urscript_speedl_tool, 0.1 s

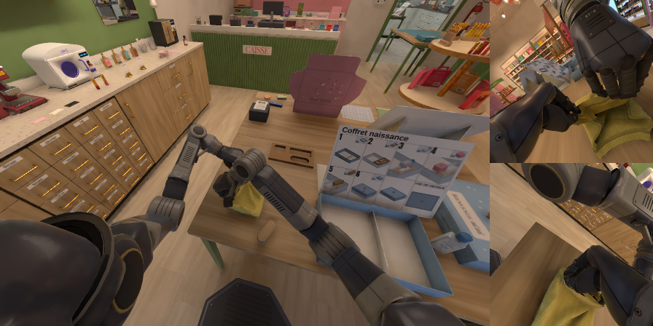R -58 542 314, 18 98 0, -91 17 38, 0, tips 14 41 125, 22 51 126, 2 49 125, -12 47 122, -28 49 109. L -15 540 428, 37 91 -17, -88 41 25, 0, tips 14 -40 124, 22 -51 126, 2 -48 125, -13 -47 122, -28 -49 109. Base. Head 14 48. Camera 620, 0 74 67, 100 0 0

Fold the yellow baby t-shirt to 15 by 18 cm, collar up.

speedl(in_tool([0.006, 0.049, 0.073, 0.03, 0.01, -0.01]), a=5) # right
rq_move(255) # right
set_thumb([0.000, 0.000, 0.000]) # right
set_index([0.000, 0.000, 0.000]) # right
set_middle([0.000, 0.000, 0.000]) # right
set_ring([0.000, 0.000, 0.000]) # right
set_little([0.000, 0.000, 0.000]) # right
speedl(in_tool([-0.006, 0.074, 0.054, 0.00, 0.00, 0.00]), a=5) # left
rq_move(255) # left
set_thumb([0.000, 0.000, 0.000]) # left
set_index([0.000, 0.000, 0.000]) # left
set_middle([0.000, 0.000, 0.000]) # left
set_ring([0.000, 0.000, 0.000]) # left
set_little([0.000, 0.000, 0.000]) # left
set_base([0.000, 0.000, 0.00])
set_head([0.00, 0.00])
